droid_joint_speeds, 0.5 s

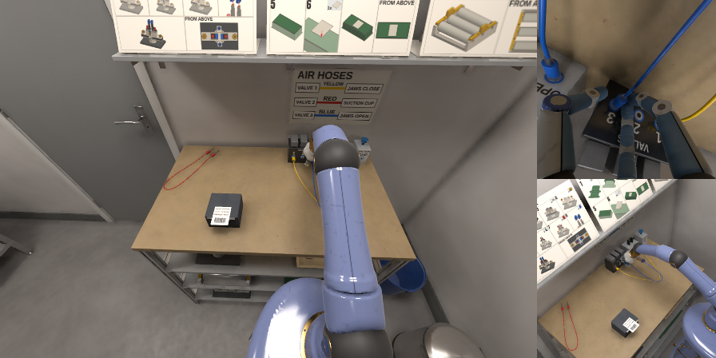R joints -6 53 -14 70 23 29 -107, 767 -15 45, 50 0 -87, 0 100 0, 19, tips 0 -38 144, 10 4 148, -3 3 145. Torso joints 530. Base. Camera 19 154 695, 68 3 -73, 4 -100 0

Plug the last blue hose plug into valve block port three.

[0.00, 0.00, 0.00, 0.00, 0.00, 0.00, 0.00, 0.80, 0.000, 0.005, 0.001, 0.000, 0.000, 0.000, -0.033, 0.003, 0.011, 0.000, -0.001, 0.000, 0.000]
